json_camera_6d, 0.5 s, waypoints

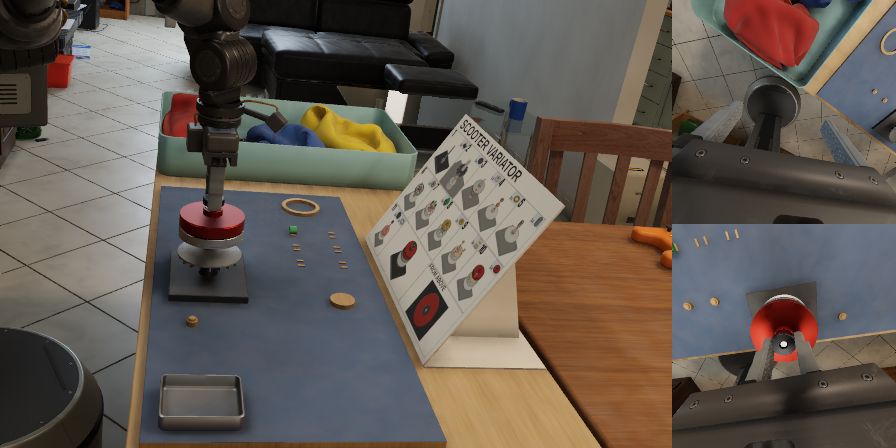R -187 -40 1201, -13 90 41, 23 43 -87, 29. L -356 -422 1589, -14 91 40, 52 41 -75, 110. Base. Camera 623, 13 -91 -40
{"right": {"position": [-0.187, -0.040, 1.201], "rotation": [0.964, 0.022, 0.266, 0.231, 0.427, -0.874], "gripper": 0.029}, "left": {"position": [-0.356, -0.422, 1.589], "rotation": [0.845, -0.104, 0.524, 0.517, 0.410, -0.752], "gripper": 0.110}, "base": [0.000, 0.000, 0.000]}

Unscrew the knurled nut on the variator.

{"right": {"position": [-0.187, -0.040, 1.201], "rotation": [0.964, 0.022, 0.265, 0.231, 0.427, -0.874], "gripper": 0.048}, "left": {"position": [-0.356, -0.422, 1.589], "rotation": [0.845, -0.104, 0.524, 0.517, 0.410, -0.752], "gripper": 0.110}, "base": [0.000, 0.000, 0.000]}
